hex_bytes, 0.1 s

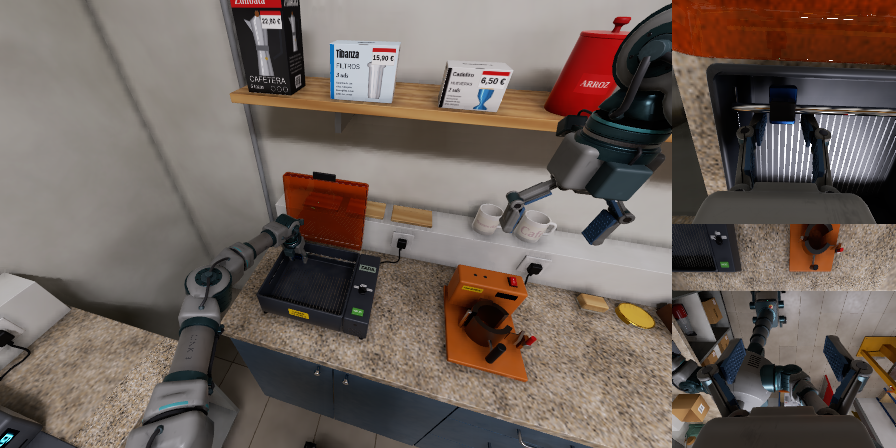R 299 248 262, 0 100 0, 97 0 -23, 96. L -150 768 669, 6 97 22, 96 0 -27, 44. Base. Camera 1737, 0 66 75, 100 0 0

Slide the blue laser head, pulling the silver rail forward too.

800800800800800800000800800800800800800CA3800800800
